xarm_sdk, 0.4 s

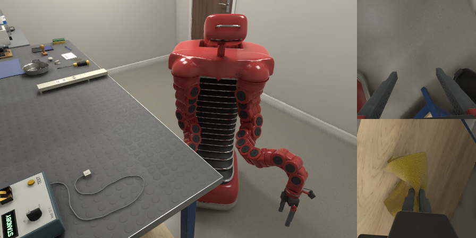R 542 -395 370, 49 -25 -83, 74 -38 56, 9. L 542 370 473, 24 -7 -97, 97 7 23, 80. Camera 1235 -34 1496, -80 -13 -58, -16 99 0
right.set_servo_cartesian([542.2, -394.8, 370.1, 146.2, -0.2, 62.6])
right.set_gripper_position(96)
left.set_servo_cartesian([541.7, 370.3, 472.7, 166.6, 4.7, 93.2])
left.set_gripper_position(850)

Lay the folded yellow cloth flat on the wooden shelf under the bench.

right.set_servo_cartesian([556.2, -401.9, 359.4, 144.9, 0.1, 62.6])
right.set_gripper_position(26)
left.set_servo_cartesian([541.7, 370.7, 472.5, 166.6, 4.7, 93.2])
